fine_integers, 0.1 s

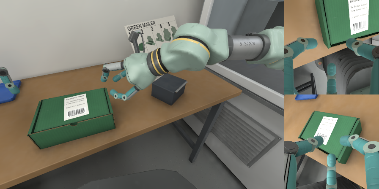R 457 20 180, 42 73 -54, 17 -65 -74, 36, tips 0 -26 146, 22 13 146, -23 13 146. L 417 296 185, 20 -32 -93, 50 -78 38, 59, tips 0 38 147, 32 -19 147, -32 -19 146. Base. Camera 109 -13 406, 77 -13 -62, -17 -99 0
45722,1958,18014,-22044,357,-5883,3558,0,-2554,14636,2217,1263,14622,-2291,1296,14626,41718,29606,18514,26551,7817,1468,5891,0,3766,14652,3215,-1880,14654,-3244,-1873,14639,0,0,0

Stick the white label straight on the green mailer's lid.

done
